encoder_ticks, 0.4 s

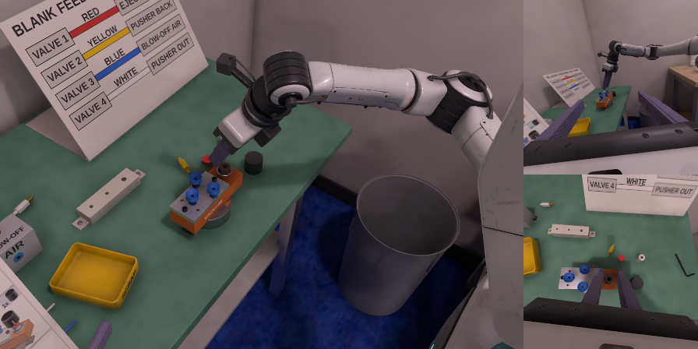R joints 89 45 -76 97 -111 88 52, 594 -232 964, 45 -2 -89, -4 -100 0, 31. L joints -3 48 11 133 112 -50 135, 395 123 1045, 39 -92 -7, -92 -39 -3, 128. Torso joints 300. Camera 200 251 1602, 36 -57 -74, -80 -60 7
3057,2556,1189,3150,787,3044,2641,31,2008,2589,2169,3565,3322,1473,3584,128,300

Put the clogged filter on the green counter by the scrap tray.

3033,2562,1180,3164,772,3026,2654,31,2008,2589,2170,3565,3322,1474,3584,128,300
